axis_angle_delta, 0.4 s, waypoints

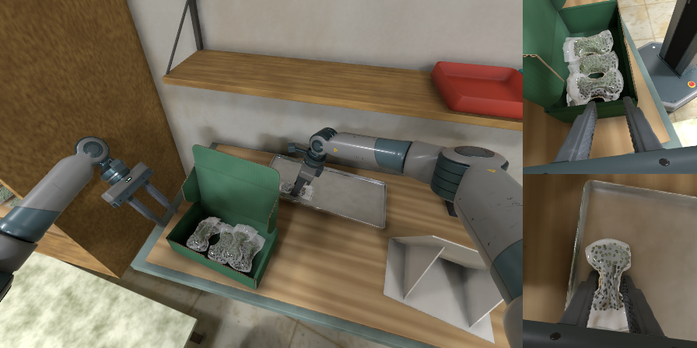R 715 -133 851, 9 22 -97, 93 -37 0, 37. L 522 280 952, -25 -59 -76, -92 40 -1, 40. Base. Head 0 46. Camera 136 1 1538, 69 0 -72, 0 -100 0

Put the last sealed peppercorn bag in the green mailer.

right position: 0.1 0.0 -0.2; rotation: -0.69 -0.70 -0.15 0.5; gripper: 3.2
left position: 0.0 0.0 0.0; rotation: 0.27 0.57 0.77 0.5
base: 0.0 0.0 0.0
